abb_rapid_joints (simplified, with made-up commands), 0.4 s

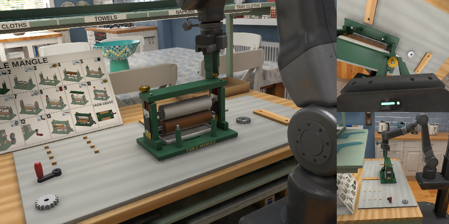R joints 3 27 82 0 72 153, 531 -89 978, 0 -1 -100, 42 -91 0, 29. Torso joints 376. Base. Camera -240 480 1184, 84 -44 -32, -49 -87 -7
MoveAbsJ [2.7,26.6,81.9,-0.4,71.5,152.8], v10, fine, tool0;
g_MoveTo 28.7;
Set_torso [376.3];
Set_base [0.0,0.0,0.0];

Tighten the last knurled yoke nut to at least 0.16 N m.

MoveAbsJ [2.7,26.7,81.9,-0.4,71.6,150.4], v10, fine, tool0;
g_MoveTo 44.8;
Set_base [0.0,-0.2,0.0];
